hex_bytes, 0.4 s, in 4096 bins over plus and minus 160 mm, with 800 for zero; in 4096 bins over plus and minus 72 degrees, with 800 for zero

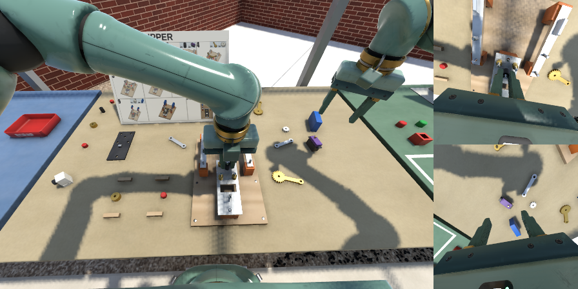R 329 278 329, 0 100 0, -88 0 48, 65. L 28 351 216, 0 100 -1, 100 0 3, 13. Base. Camera 432, 0 78 62, 100 0 0

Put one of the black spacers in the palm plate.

8008008008008008006947FC7F8877800800800FF8800800800
